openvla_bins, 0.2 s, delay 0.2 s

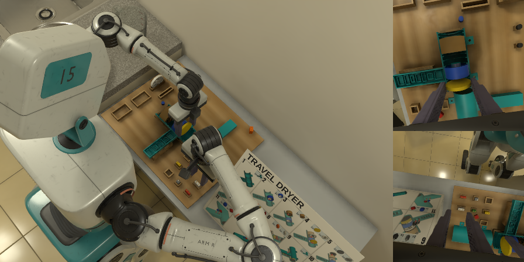R 8 141 1195, -7 45 89, -69 -67 29, 34. L -39 -14 1363, -8 47 88, 73 -58 37, 57. Base. Camera 1279, 7 -46 -89

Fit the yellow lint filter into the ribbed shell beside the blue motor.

128 128 128 128 128 128 69 128 128 128 128 128 128 94 128 128 128
